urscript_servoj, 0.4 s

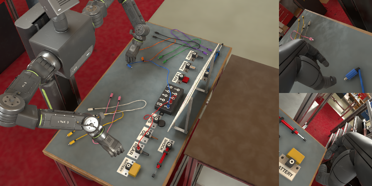R joints -36 118 18 121 59 -38 70, 490 -314 198, 0 0 -100, 100 0 0, 5, tips 15 26 91, 15 52 92, 5 37 62, -8 34 56, -18 32 50. L joints 91 102 -127 130 107 -56 -91, 225 303 71, 1 0 -100, 20 98 0, 13, tips 12 -21 105, 13 -57 105, 6 -36 62, -8 -33 55, -18 -33 50. Torso joints 704. Base. Camera 908 -805 1381, -31 54 -78, 88 46 -3
servoj([-0.6355, 2.0667, 0.3101, 2.1163, 1.0337, -0.6673, 1.2141]) # right
rq_move(238) # right
set_thumb([0.015, 0.026, 0.091]) # right
set_index([0.015, 0.052, 0.092]) # right
set_middle([0.005, 0.037, 0.062]) # right
set_ring([-0.008, 0.034, 0.056]) # right
set_little([-0.018, 0.032, 0.050]) # right
servoj([1.5835, 1.7840, -2.2132, 2.2649, 1.8736, -0.9692, -1.5828]) # left
rq_move(215) # left
set_thumb([0.012, -0.021, 0.105]) # left
set_index([0.013, -0.057, 0.105]) # left
set_middle([0.006, -0.036, 0.062]) # left
set_ring([-0.008, -0.033, 0.055]) # left
set_little([-0.018, -0.033, 0.050]) # left
set_torso([0.704])
set_base([0.000, 0.000, 0.0000])

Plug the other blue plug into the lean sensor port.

servoj([-0.6390, 2.0671, 0.3112, 2.1155, 1.0304, -0.6667, 1.2170]) # right
rq_move(239) # right
set_index([0.015, 0.053, 0.091]) # right
set_ring([-0.009, 0.034, 0.055]) # right
servoj([1.4700, 1.7730, -2.2248, 2.2322, 1.8606, -0.9146, -1.7031]) # left
rq_move(216) # left
set_index([0.013, -0.058, 0.105]) # left
set_middle([0.006, -0.037, 0.061]) # left
set_ring([-0.008, -0.034, 0.055]) # left
set_little([-0.017, -0.033, 0.050]) # left
set_base([0.000, 0.000, -0.0002])
